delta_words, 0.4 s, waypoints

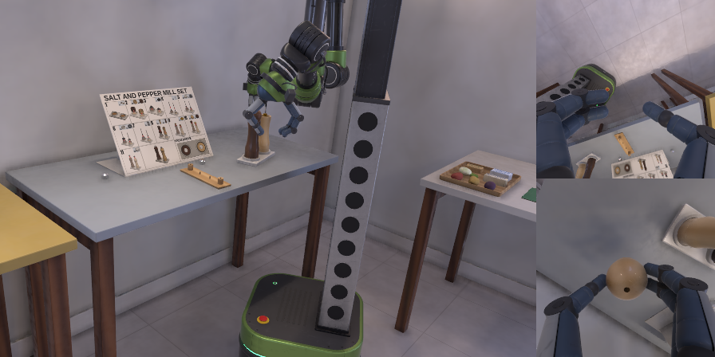R -35 456 2064, -1 100 1, 14 1 -99, 47, tips 0 -32 145, 12 32 146, -12 32 146. L 36 293 1096, 0 100 0, -95 0 -32, 42, tips 0 30 129, 12 -29 131, -12 -29 131. Base. Camera 605, 3 35 94, 100 -9 0

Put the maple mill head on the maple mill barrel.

R right 53 up 122 near 130 tipaway 0 close 15t500516496i500487497m500487497 L right 0 open 1t500500500i500500500m500500500 B500500500
